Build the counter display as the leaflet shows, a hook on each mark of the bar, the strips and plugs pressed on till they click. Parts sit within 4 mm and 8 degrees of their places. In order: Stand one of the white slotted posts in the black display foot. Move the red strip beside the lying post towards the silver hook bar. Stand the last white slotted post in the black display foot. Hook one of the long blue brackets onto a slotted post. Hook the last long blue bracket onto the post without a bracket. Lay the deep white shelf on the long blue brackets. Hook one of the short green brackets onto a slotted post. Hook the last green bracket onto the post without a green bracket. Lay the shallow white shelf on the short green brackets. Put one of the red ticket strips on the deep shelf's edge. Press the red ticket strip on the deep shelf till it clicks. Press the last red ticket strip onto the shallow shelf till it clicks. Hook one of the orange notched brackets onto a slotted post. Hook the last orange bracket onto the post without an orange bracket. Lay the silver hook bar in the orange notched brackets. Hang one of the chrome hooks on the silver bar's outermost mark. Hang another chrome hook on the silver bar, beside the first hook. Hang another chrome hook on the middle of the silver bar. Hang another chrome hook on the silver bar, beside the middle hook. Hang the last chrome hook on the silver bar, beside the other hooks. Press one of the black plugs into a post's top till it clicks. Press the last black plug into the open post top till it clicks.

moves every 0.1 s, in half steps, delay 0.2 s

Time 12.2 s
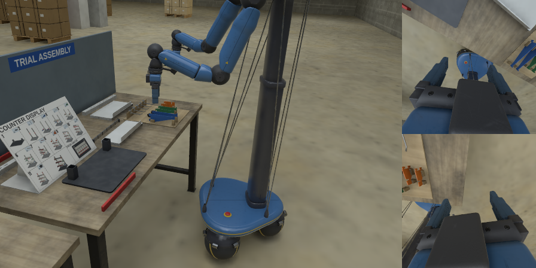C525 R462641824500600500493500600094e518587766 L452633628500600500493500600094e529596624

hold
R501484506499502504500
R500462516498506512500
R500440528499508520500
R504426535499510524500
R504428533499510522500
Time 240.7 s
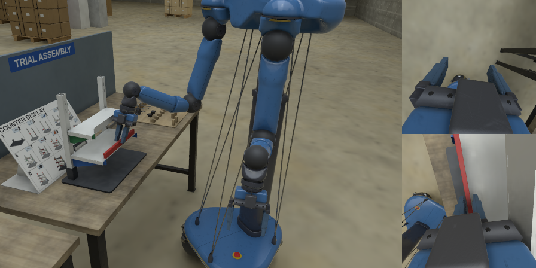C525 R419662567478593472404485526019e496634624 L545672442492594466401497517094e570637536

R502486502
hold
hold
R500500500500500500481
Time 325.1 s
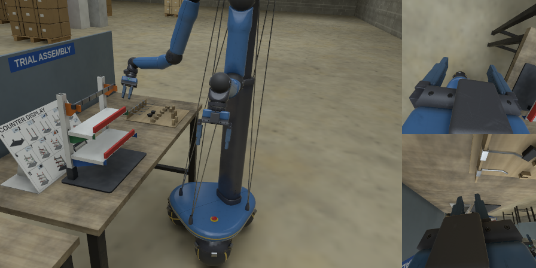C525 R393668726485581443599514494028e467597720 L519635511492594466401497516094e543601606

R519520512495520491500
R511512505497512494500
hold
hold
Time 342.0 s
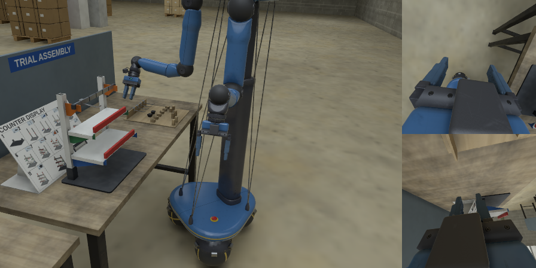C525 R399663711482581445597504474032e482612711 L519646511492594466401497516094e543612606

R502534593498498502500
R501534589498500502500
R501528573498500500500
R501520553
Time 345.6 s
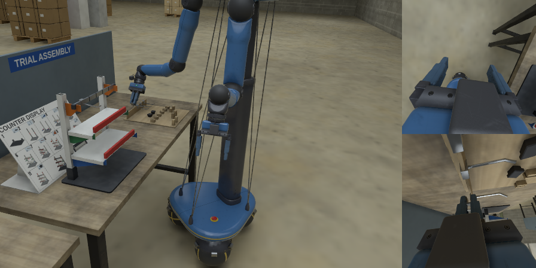C525 R400678735481580443597505474012e471609722 L519646511492594466401497516094e543612606

R496450407505498495500
R504450406504498497500
R514450409505498495500
R519450414505498495500
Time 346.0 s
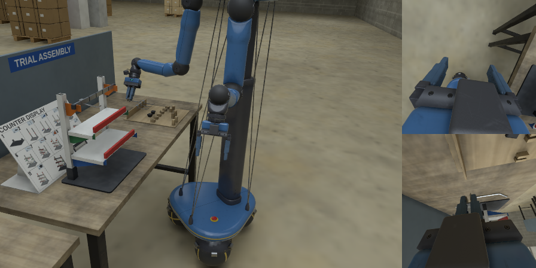C525 R398664714485584447597502476012e479611712 L518646511492594466401497516094e543612606

R523452414504498497500
R528454411504498499500
R531452411504500499500
R533450412502500498500
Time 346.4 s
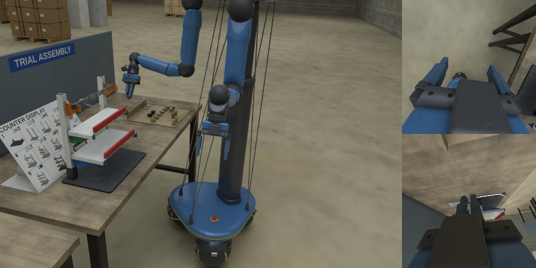C525 R403655698488586451597500477012e485612709 L519646511492594466401497516094e543612606

R533450412502500500500
R535452412502500500500
R537452414502500500500
R537452416
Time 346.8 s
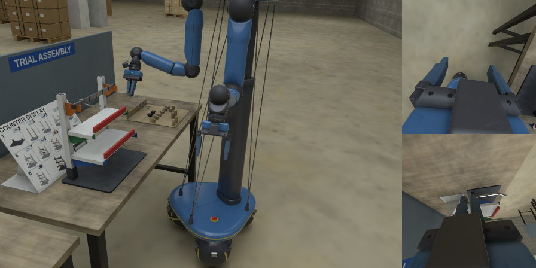C525 R410644678488588454597501477012e493612707 L519646511492594466401497516094e543612606

R537454416502500500500
R537456414
R537454414
R535452414500500500500
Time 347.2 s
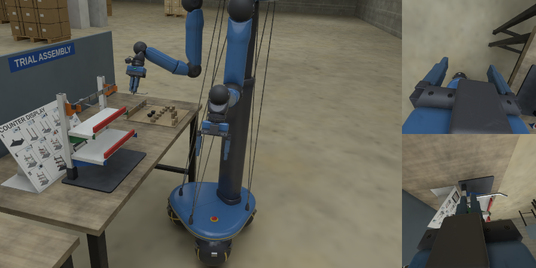C525 R418634660487589456597502476012e495612708 L519646511492594466401497516094e543612606

R532450409500500502500
R530452405
R524456404498500502500
R520460406
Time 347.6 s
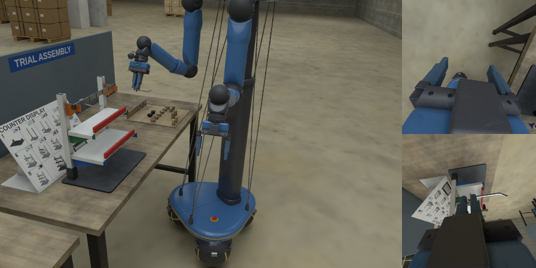C525 R426623640486589457597504476012e490612706 L519646511492594466401497516094e543612606

R516460403498500502500
R513458401496502501500
R509458400494502503500
R500460401494500503500
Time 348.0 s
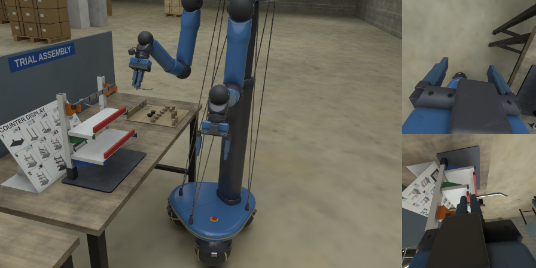C525 R430614619484588456597505475012e480611695 L519646511492594466401497516094e543612606

R484464401494500501500
R466468401492500501500
R450474405490500501500
R439480412490500501500
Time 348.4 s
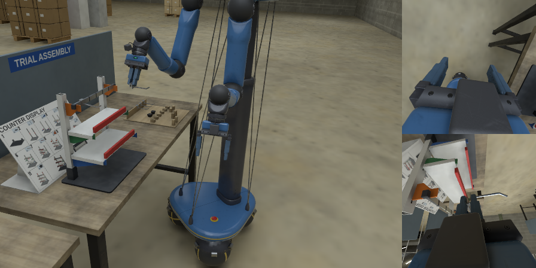C525 R428606597483586452597505474012e473606679 L519646511492594466401497516094e543612606

R427488422490500501500
R418492431488502500500
R413494440488502498500
R412498450490500499500
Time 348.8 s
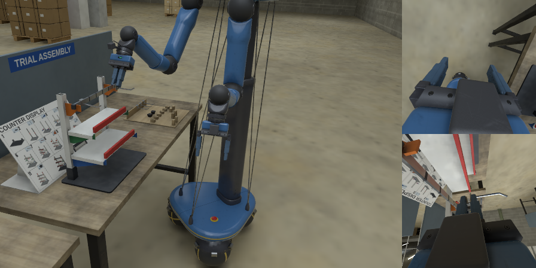C525 R412603576483582446596503474012e461595664 L519646511492594466401497516094e543612606

R424500464492500501500
R444502479494500501500
R471502492
R490500501
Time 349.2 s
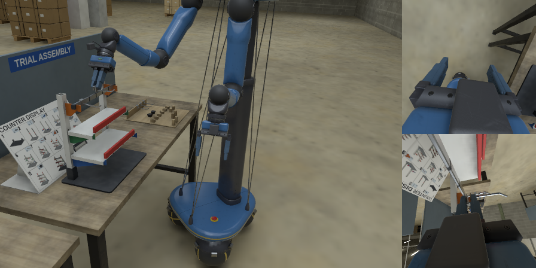C525 R398602567484580442596500474012e453589659 L518646511492594466401497516094e543612606

hold
hold
hold
hold
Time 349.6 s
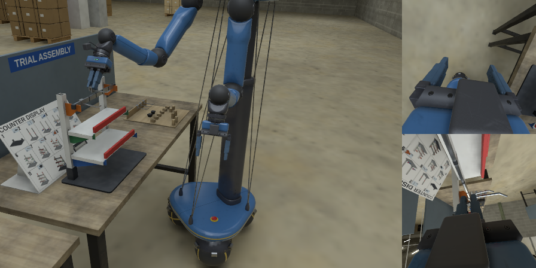C525 R395603567483579441596501474012e451587658 L519646511492594466401497516094e543612606

R498500500
R498502500
hold
hold
hold
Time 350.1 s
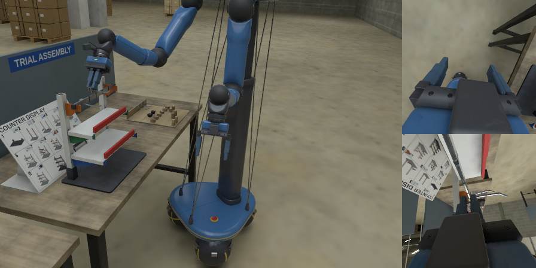C525 R395603567483579441596500474012e451587658 L519646511492594466401497516094e543612606

R499502490
R497508479
R497508477
R496508481
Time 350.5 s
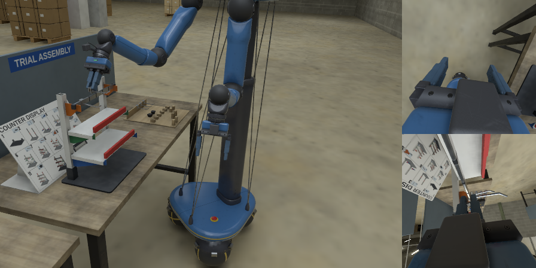C525 R394604565484579441596500474012e450586657 L519646511492594466401497516094e543612606

R497512490
R498516498
R496512503
R492506503500500498500
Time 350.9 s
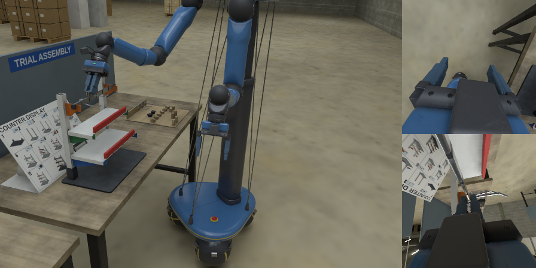C525 R394607562483579441596500474012e450585656 L519646511492594466401497516094e543612606

R494508501
R498512500
R500514500
R500514502
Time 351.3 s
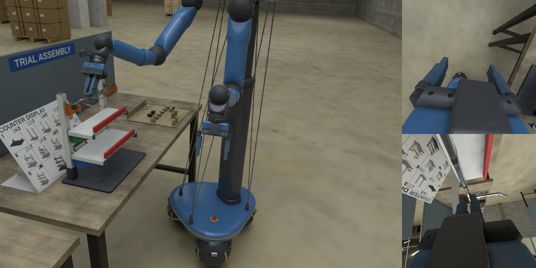C525 R393609562484579441596500474012e449584656 L519646511492594466401497516094e543612606

R502512502
R502508502
hold
hold
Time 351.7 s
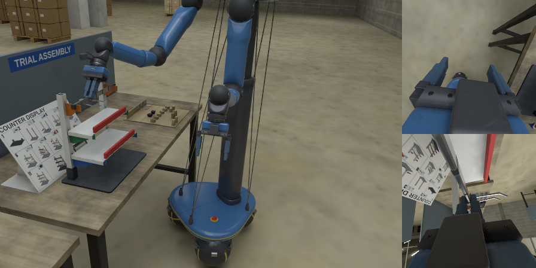C525 R393612562484579441596500474012e450585657 L519646511492594466401497516094e543612606

R500502500500500500520
hold
hold
hold
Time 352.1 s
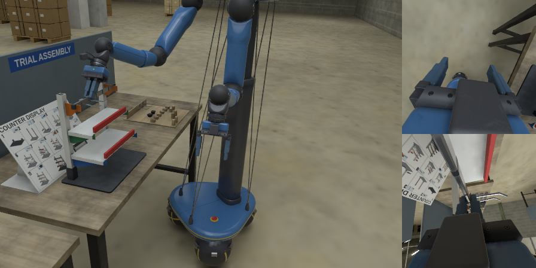C525 R393612562484579441596500474012e450586657 L519646511492594466401497516094e543612606

hold
hold
R500486500
R502462500
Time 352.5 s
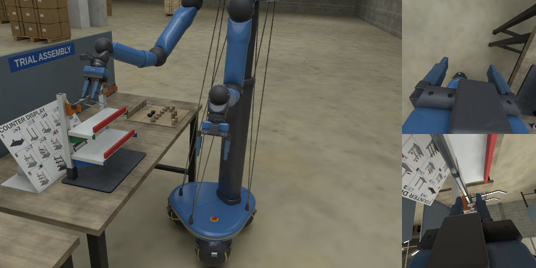C525 R393612562484579441596500474032e450586657 L519646511492594466401497516094e543612606

R501444504
R502438512
R501444538500500502500
R503456573501500504500
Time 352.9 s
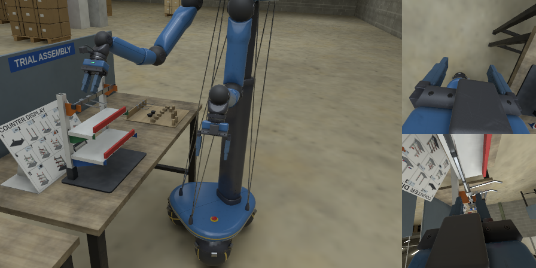C525 R393603563484579441596500473032e449584656 L519646511492594466401497516094e543612606

R504470597501498504500
R502478607501498504500
R504486609501500504500
R506496608501500504500
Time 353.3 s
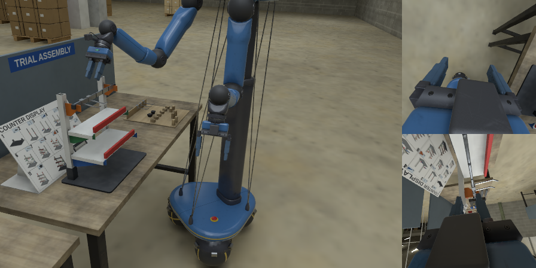C525 R393594579482579441597503474032e450589662 L519646511492594466401497516094e543612606

R508506608503500504500
R508516608
R509522606504500502500
R509530606
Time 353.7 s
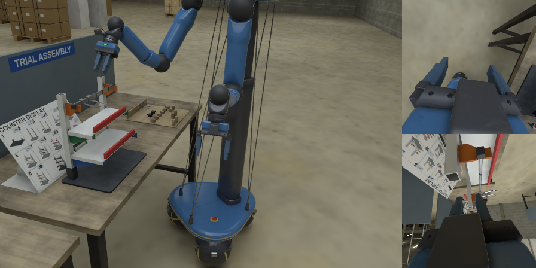C525 R395594603478578442596507474032e453598675 L519646511492594466401497516094e543612606

R509536606504498502500
R511542604
R511546600502500500500
R510548598504500501500
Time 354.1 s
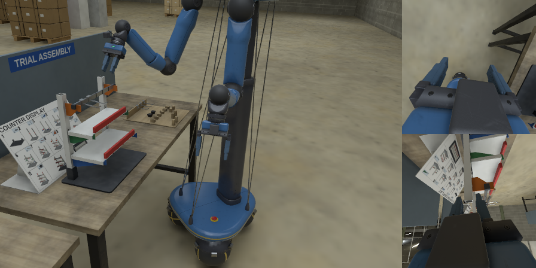C525 R397602629477579443596509474032e463607692 L519646511492594466401497516094e543612606

R508548596
R508550594504500501500
R508552594
R510554594
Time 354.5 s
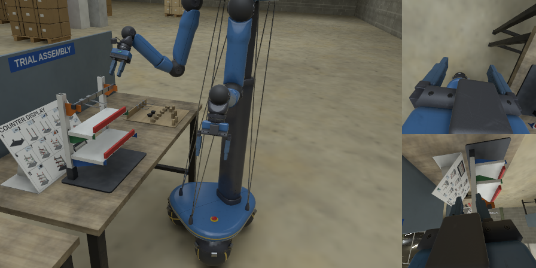C525 R399611648477580444596510474032e471610700 L519646511492594466401497516094e543612606

R510556594504500501500
R508558594
R506560596504502499500
R506560594504502499500
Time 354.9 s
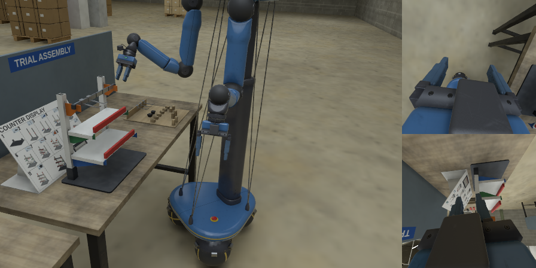C525 R401623669477581446596511475032e483612706 L519646511492594466401497516094e543612606

R506562594504500499500
R506562592504500499500
R507562590506500497500
R507562588
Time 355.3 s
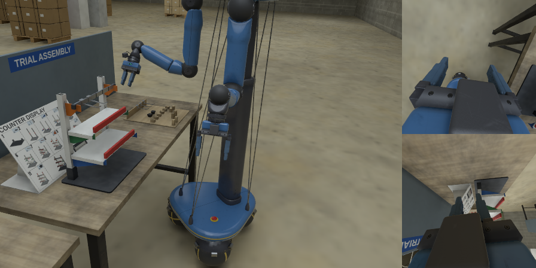C525 R402636689477582447596511475032e490612707 L519646511492594466401497516094e543612606

R505560587504500499500
R503558589504500497500
R501556591506500497500
R500556593506502497500
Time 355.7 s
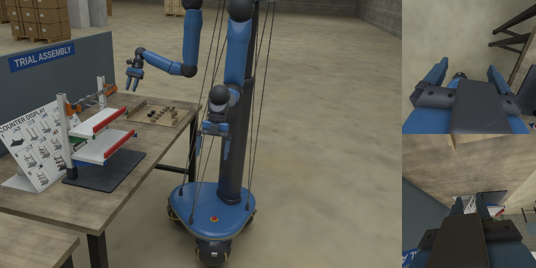C525 R404649709478583449596510475032e489612708 L519646511492594466401497516094e543612606

R502558595507502495500
R500556597505500495500
R496552598505500495500
R495548600507500495500
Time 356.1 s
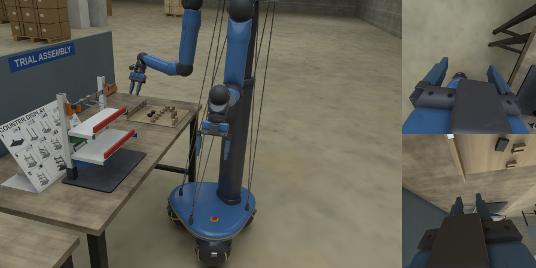C525 R404662729481585452596508475032e483612712 L519646511492594466401497516094e543612606

R495538590507500495500
R495526570
R496516546504500497500
R499506520
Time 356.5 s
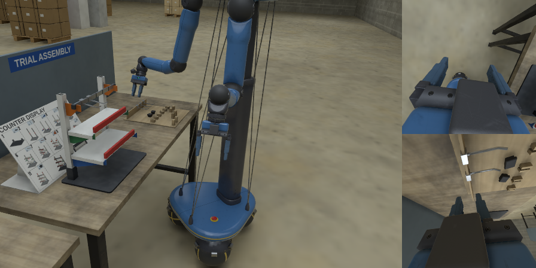C525 R403671749484587454597505475032e473609722 L519646511492594466401497516094e543612606

hold
hold
hold
hold
